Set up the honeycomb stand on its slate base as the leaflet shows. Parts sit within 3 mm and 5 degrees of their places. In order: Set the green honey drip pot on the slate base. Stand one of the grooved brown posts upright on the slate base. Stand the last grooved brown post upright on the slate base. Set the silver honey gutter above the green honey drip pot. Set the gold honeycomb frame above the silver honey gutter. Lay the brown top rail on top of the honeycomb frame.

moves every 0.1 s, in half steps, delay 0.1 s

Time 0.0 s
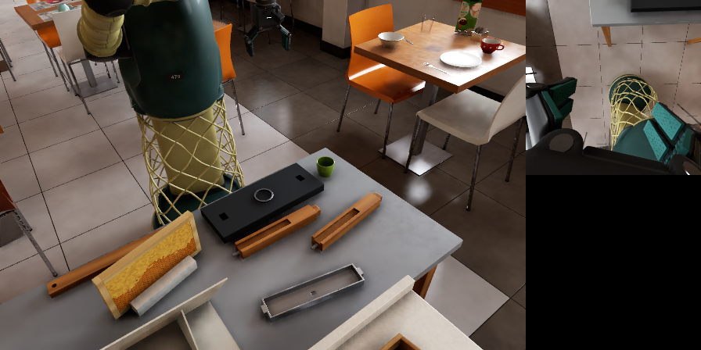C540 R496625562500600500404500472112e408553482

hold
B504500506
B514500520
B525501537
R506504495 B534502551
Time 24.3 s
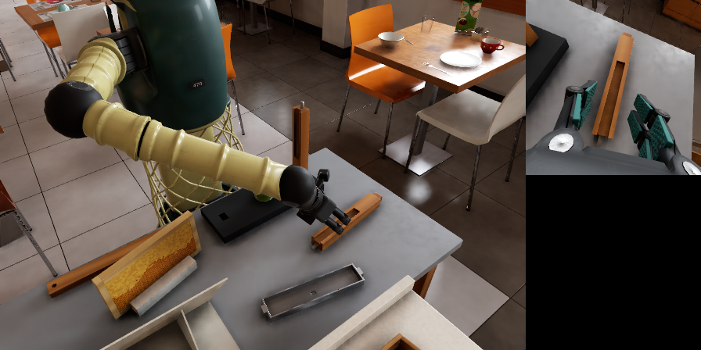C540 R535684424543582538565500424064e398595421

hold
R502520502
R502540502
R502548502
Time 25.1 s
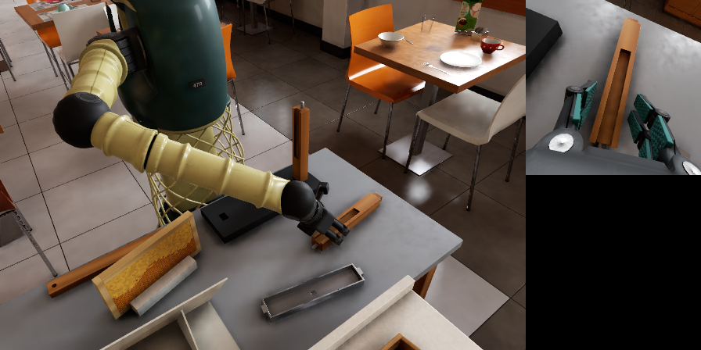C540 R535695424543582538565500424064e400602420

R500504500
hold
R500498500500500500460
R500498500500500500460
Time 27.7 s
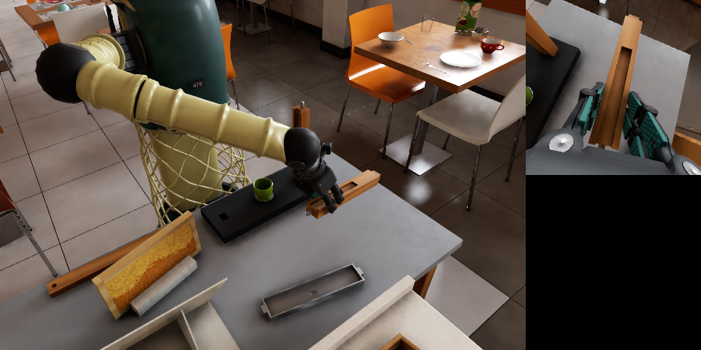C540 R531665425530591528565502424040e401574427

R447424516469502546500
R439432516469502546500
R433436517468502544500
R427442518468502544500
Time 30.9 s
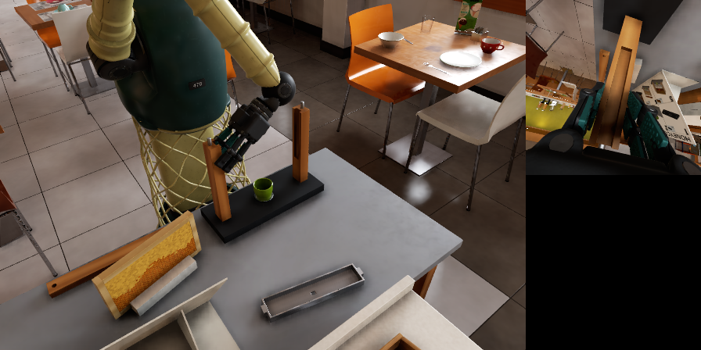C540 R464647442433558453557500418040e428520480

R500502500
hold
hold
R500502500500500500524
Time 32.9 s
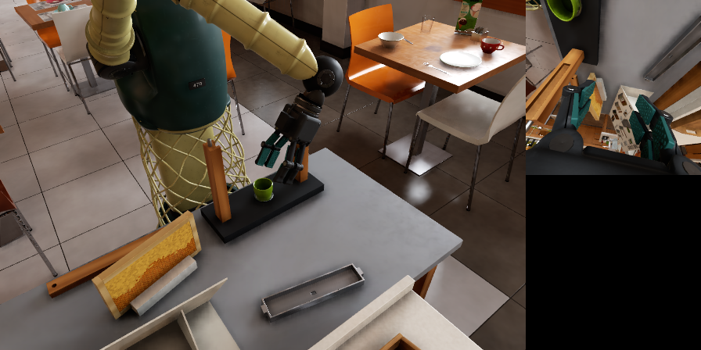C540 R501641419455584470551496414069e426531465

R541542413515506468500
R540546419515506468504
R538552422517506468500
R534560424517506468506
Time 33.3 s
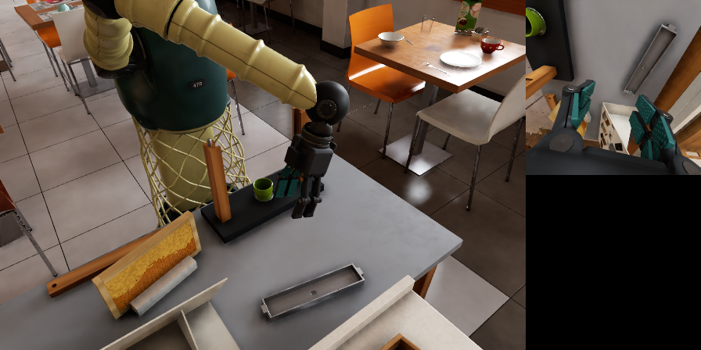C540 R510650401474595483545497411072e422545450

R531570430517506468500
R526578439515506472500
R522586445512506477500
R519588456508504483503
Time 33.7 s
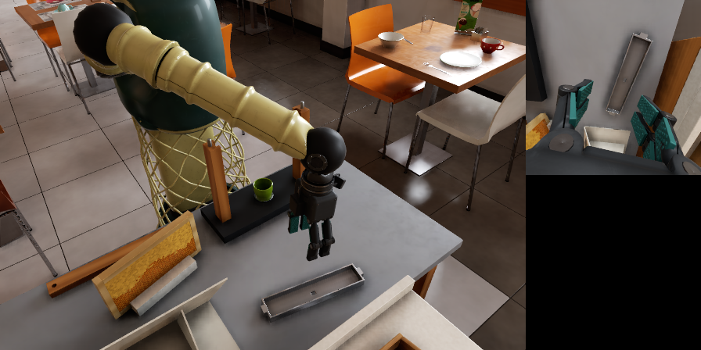C540 R517665386493600497540500408075e419564437

R513586470505502489500
R506572483
R503554492
R500538498
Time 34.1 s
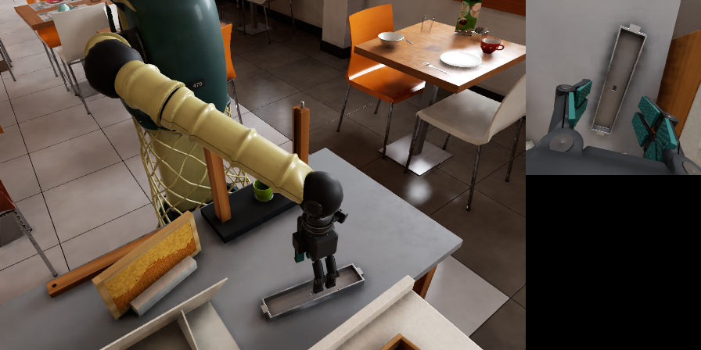C540 R519682380499600501539501408078e420579432

R500526500
R500516500
hold
hold
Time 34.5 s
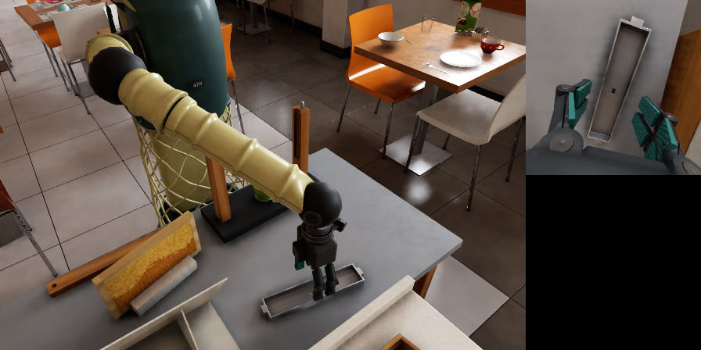C540 R520687380500600500539500408078e421583431

hold
R500520502
R502540502500502500500
R502548500
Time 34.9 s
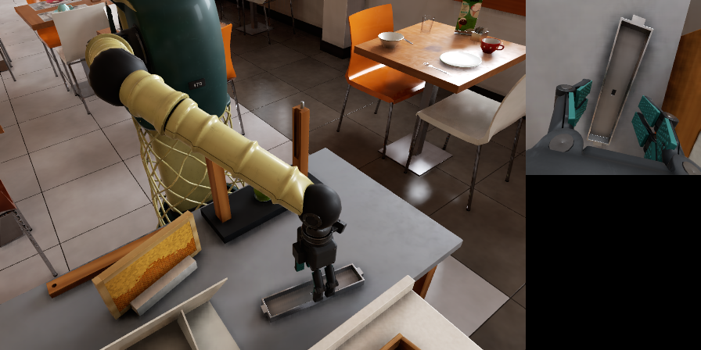C540 R520690380500600500539500408078e421584431

R502542498
R498534502
R498522504
R500510502
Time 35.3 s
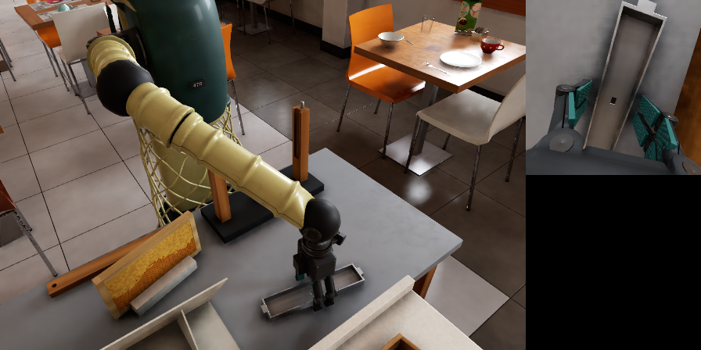C540 R520699380500600500538500407078e423589430

hold
R500500500
R500500500500500500460
R500500500500500500460
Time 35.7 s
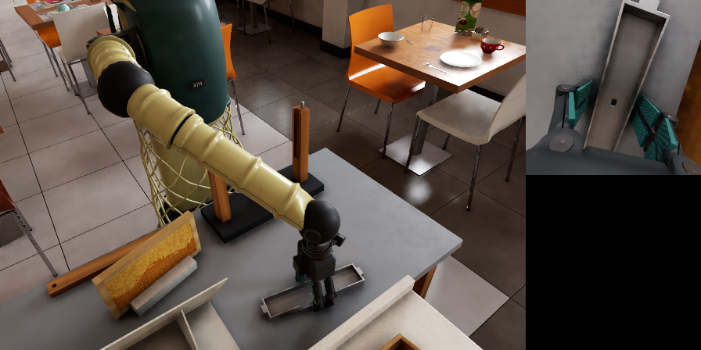C540 R520699380500600500538500407078e423590430

R500500502500500500460
R500500502500500500472
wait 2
R500496500
R500480500
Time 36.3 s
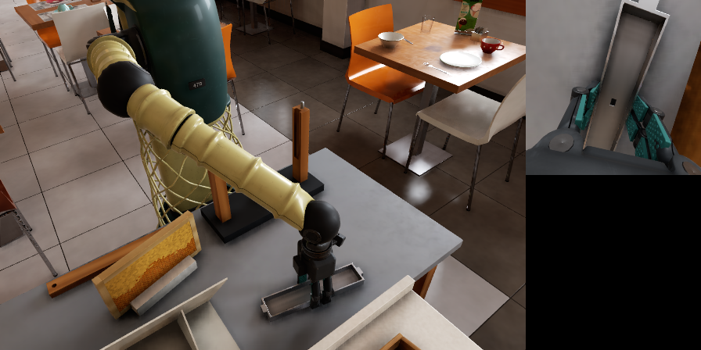C540 R520700380500600500538500407054e423590430

R500460500
R498452500
R498456500
R500468500
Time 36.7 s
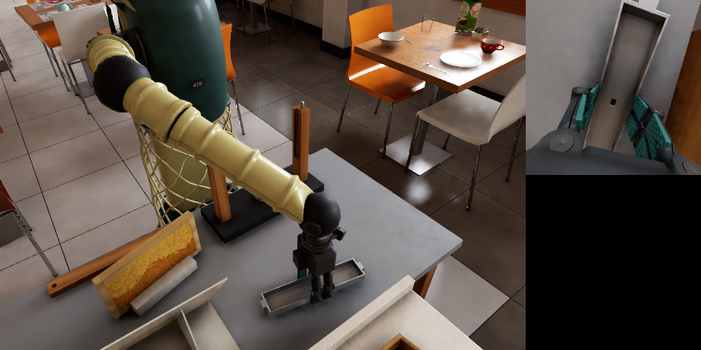C540 R520693380500600500538500407054e422586430

R502480500
R502488500
hold
hold
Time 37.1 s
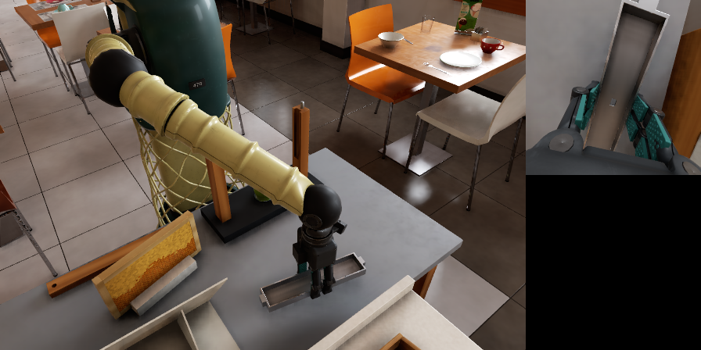C540 R520689380500600500538500407054e421584431

hold
R498470502
R497440506
R495412513500498500500
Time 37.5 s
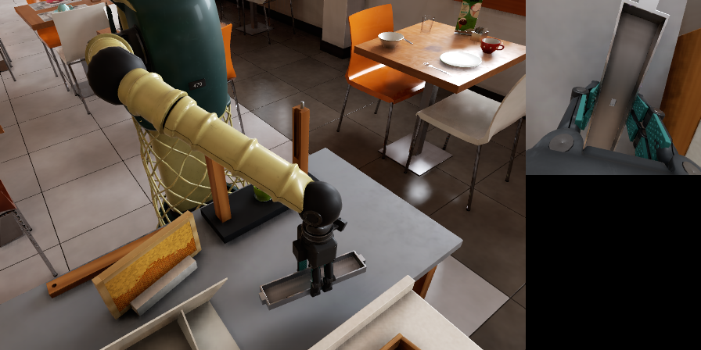C540 R520685380500600500538500407054e421582431

R494402521
R491398525500496502500
R485400532500494502500
R482404542500494502500
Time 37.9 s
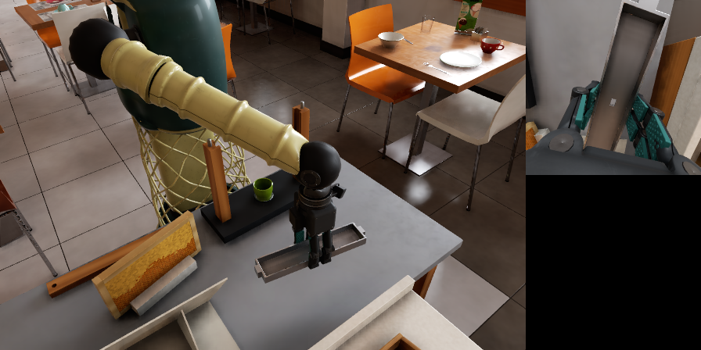C540 R518664385499600499540500409054e416569433

R483408552500492502500
R482412560498492502500
R479416565498494504500
R475418571500494504500
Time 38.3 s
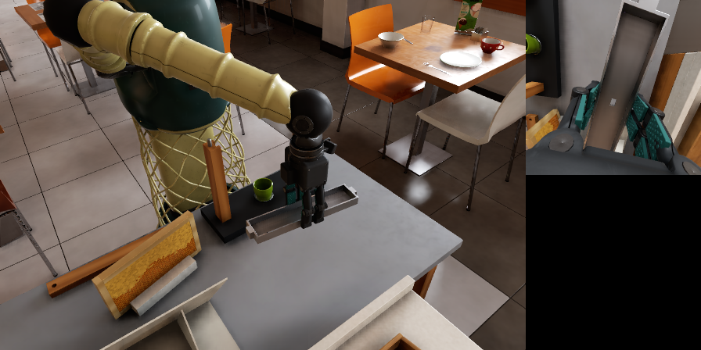C540 R514644396499600498545499411054e407554438

R476424577500492502500
R473432583500492502500
R469438588500492504500
R469444590500492504500
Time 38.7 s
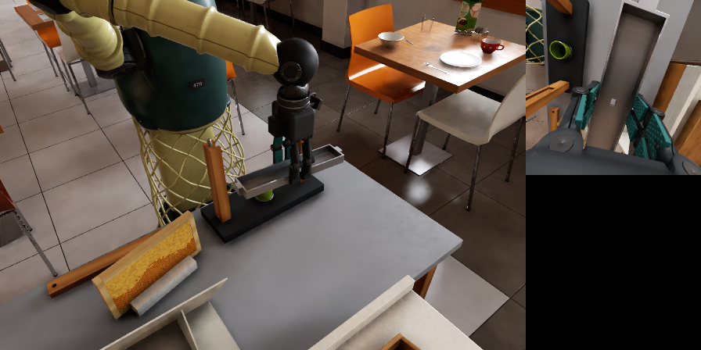C540 R508628413497600497550498413054e398540444

R469450592502494504500
R467456592502494504500
R468464594500492502500
R466476596500494502500
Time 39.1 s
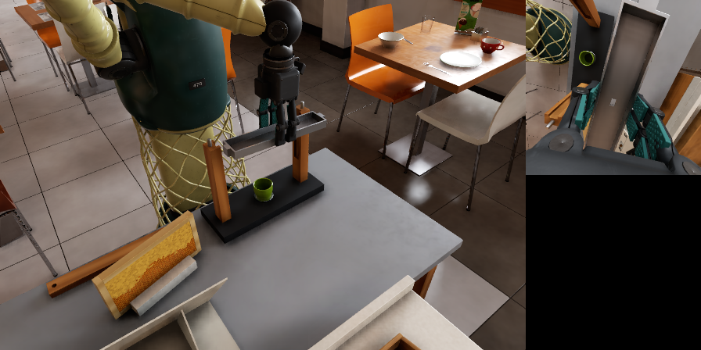C540 R499617436496600496555499417054e388526454

R462486597500496504500
R463502592
R468518582
R478530559
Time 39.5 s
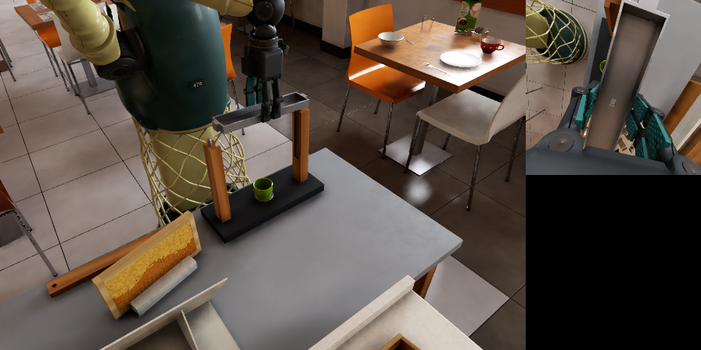C540 R492617454494600495557499418054e383520459

R487534533502498500500
R495530515
R497522506
hold
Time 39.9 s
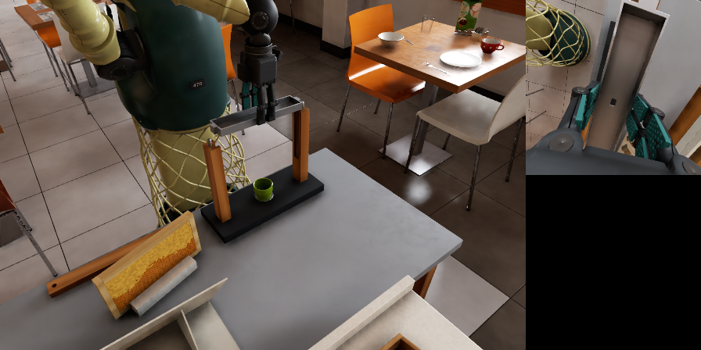C540 R490624460494600496558500418054e382519460

R500500502
hold
hold
R500504498
R500510498
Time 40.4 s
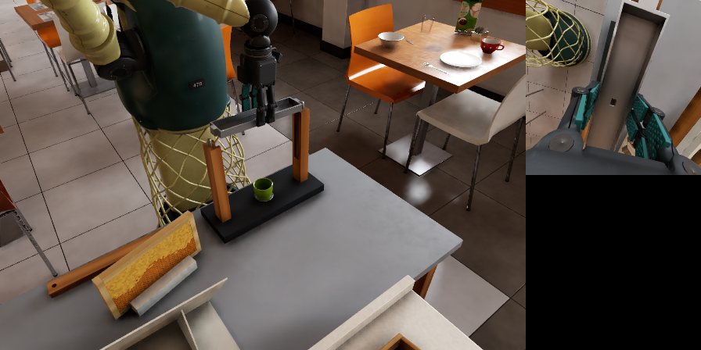C540 R490625460494600496557500418054e382520460

R500514498
R500516500
R502512504
R505508506502500498500
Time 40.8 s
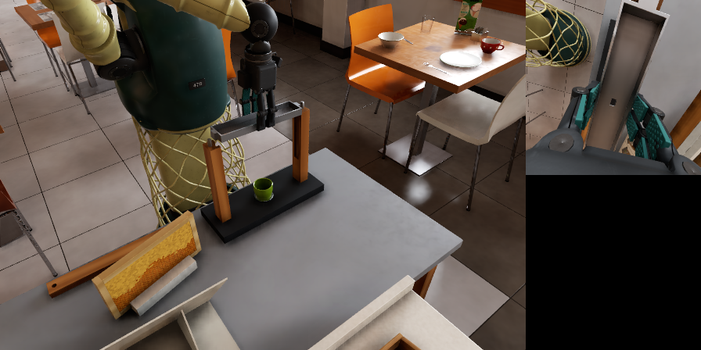C540 R490628460494600496557500418054e383521459

R504506504
R500506500504500496500
R498508498503500494500
R498508498503500494500
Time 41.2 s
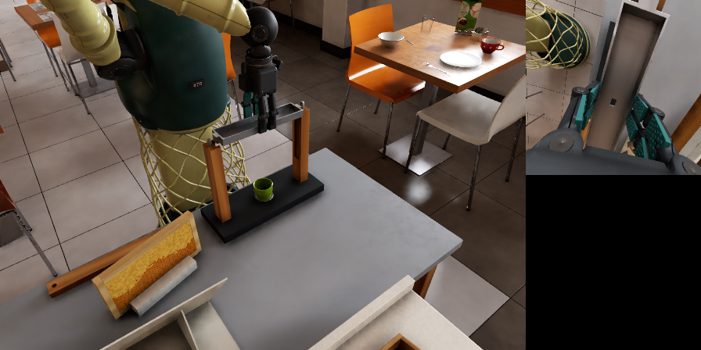C540 R490630460496600498557500418054e383522457

R500504500
hold
hold
hold
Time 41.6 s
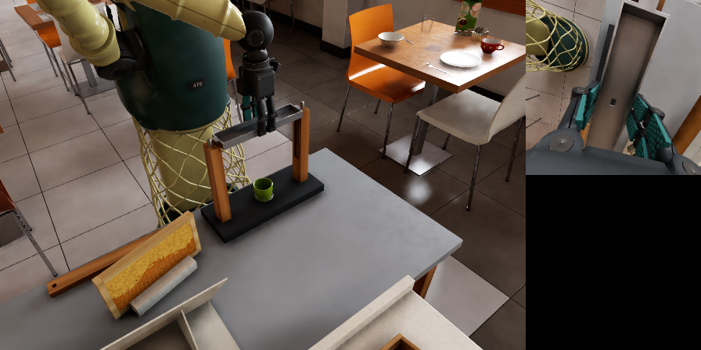C540 R490632460499600499557500418054e382523456

R498520500e503512488
R498546500502500498500e510520481
R500572500e522524482
R500586500e532526481
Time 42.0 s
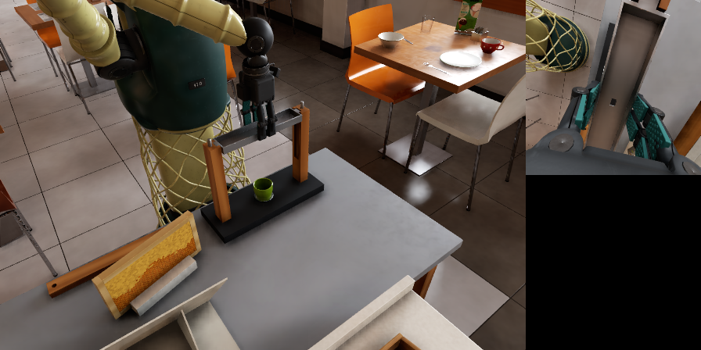C540 R490637460500600500557500418054e383525454

R500592502e540530480
R500590500e540530482
R498580500e535528484
R498562500e529522487
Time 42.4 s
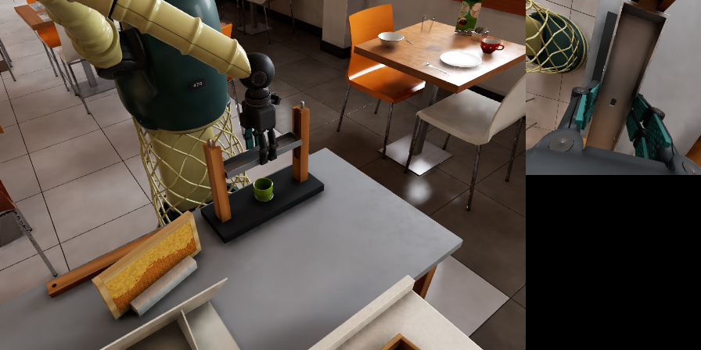C540 R490657460500600500557500418054e391532449

R498542500
R498530500
R500522500
R502516502500500500524
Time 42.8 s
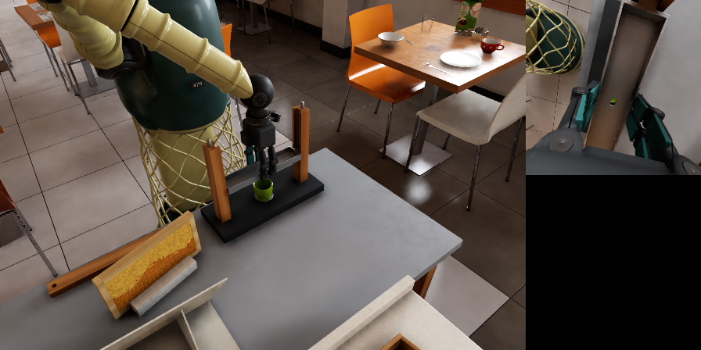C540 R489668460500600500557500418054e396536447

R500508502
R500502500
hold
hold
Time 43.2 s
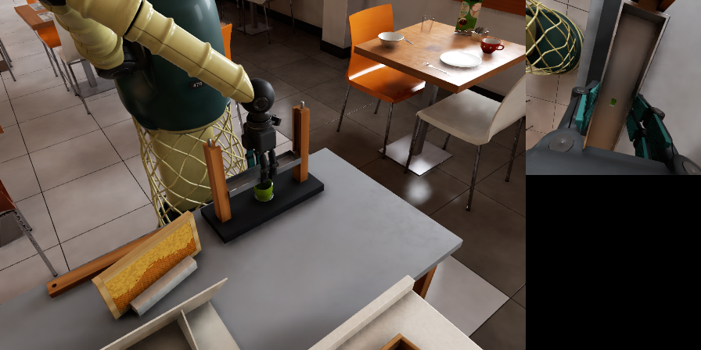C540 R490671460500600500557500418054e398537447

hold
hold
hold
hold
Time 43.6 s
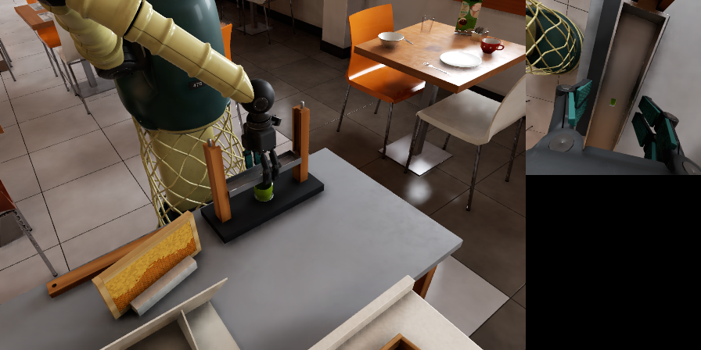C540 R490671460500600500557500418078e398537447

hold
R500476502
R500448502
R496420498
R491402495
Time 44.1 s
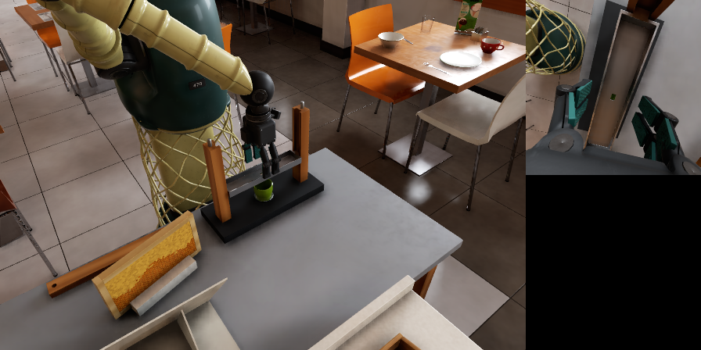C540 R490663460500600500557500418078e395535448

R482396486
R474398479
R466402467
R459410456500500502503e420490506
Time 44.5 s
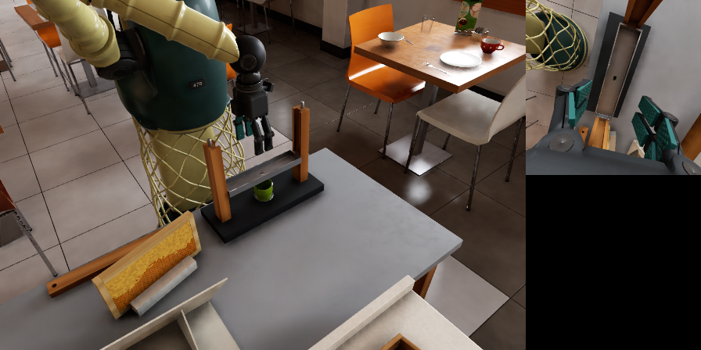C540 R485641456500600500557500418078e381527452

R448424443
R439438432500500502492
R434450427
R432462425500500500489
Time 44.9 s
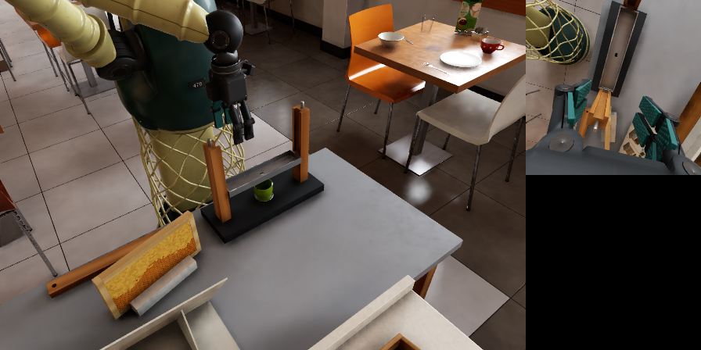C540 R473625443500600500557500418074e362526453

R429476421500498500500
R425490419498494502496
R425504419498490502500e432538485
R425514421500488502496
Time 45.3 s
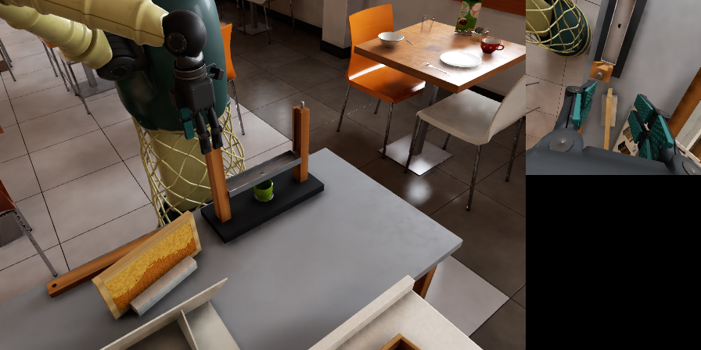C540 R457620426500600500560500420065e345531451

R426522423500488502500
R426528425498488502497
R428538427498488500500
R430550427498488500496
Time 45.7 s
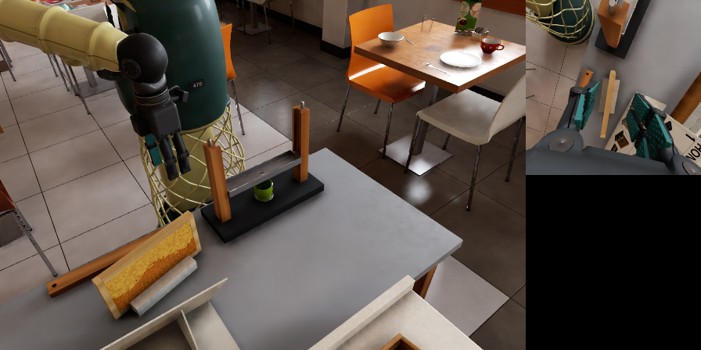C540 R441625409500600500567500426057e332540448

R434562430498488502500
R443572440500488502500
R457582456500490500500e476550478
R468584467498492500500e484546480
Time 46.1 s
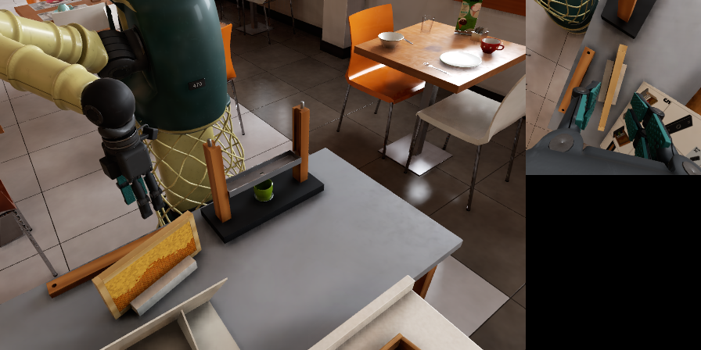C540 R428639395500600501574501432053e323551445

R480572480
R491552491498498500503
R498532498498500500503
R500520500498500500496
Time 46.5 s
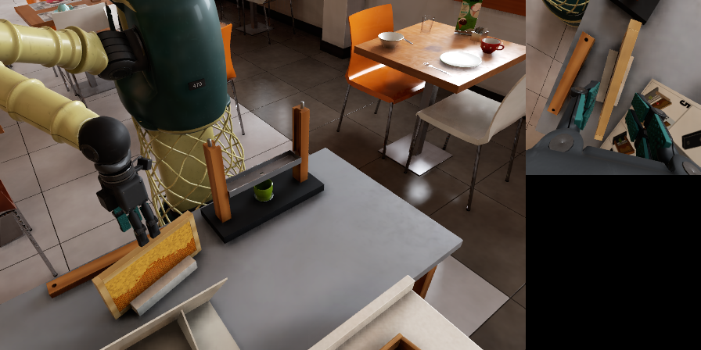C540 R424653391500600500576500435056e321558441

hold
hold
hold
hold
R502500502
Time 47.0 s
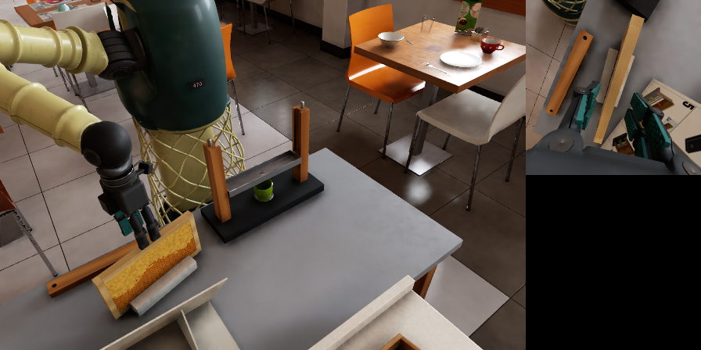C540 R424655390500600500576500435052e321559440

hold
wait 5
R502498502
hold
hold
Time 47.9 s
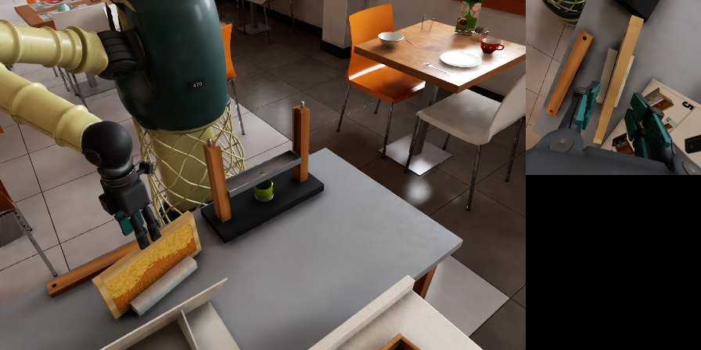C540 R424655391500600500576500435052e321559440

hold
R500520502
R500542502
R500550500
R502544500
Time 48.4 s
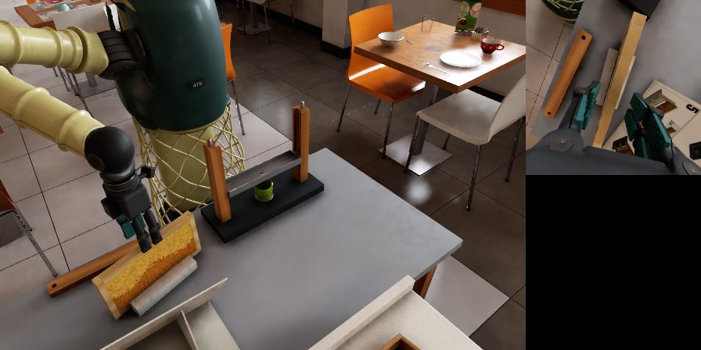C540 R424660391500600500576500435052e322560439

R502532502500500500500
R502522504
hold
R502502502
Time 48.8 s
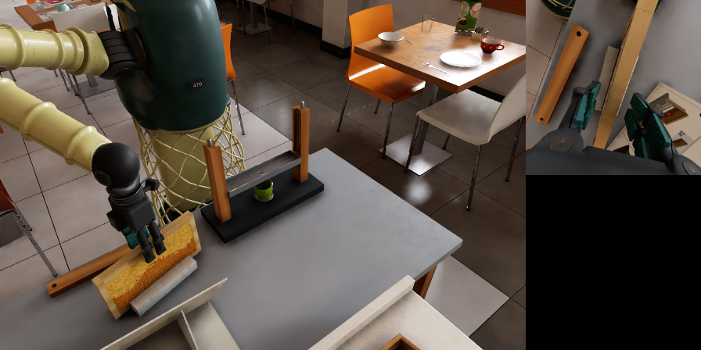C540 R424668391500600500576500435052e324563437

hold
R500500500500500500460
R500500500500500500460
R500498502500500500460
